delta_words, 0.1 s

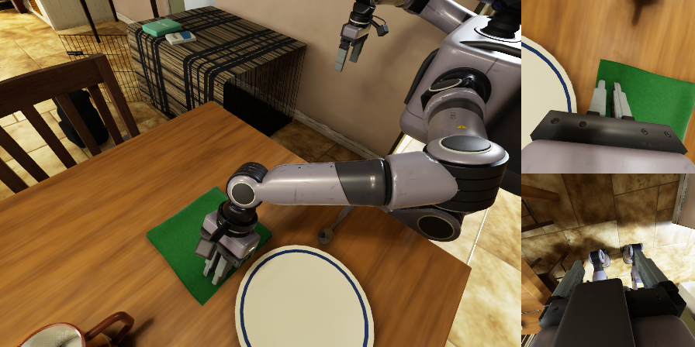R 328 389 885, 0 100 0, 68 0 73, 94. L -60 499 180, -29 89 -34, -77 0 64, 14. Camera 1278, 4 75 66, 100 -6 0

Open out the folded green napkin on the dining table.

R right 0 L left 1 down 3 tipaway 0 close 7
